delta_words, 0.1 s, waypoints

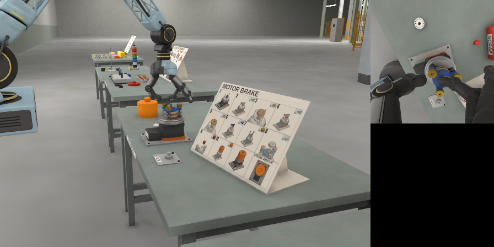R -91 303 1402, 0 100 0, 100 0 -8, 23, tips 0 -24 158, 30 120 161, 0 22 160, -30 117 163. Base. Camera 472, 0 28 96, 100 0 0

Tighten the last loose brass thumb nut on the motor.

R right 18 up 13 near 52 cw 7 close 1t500500500i500505496m500500500r500507494 B500500500
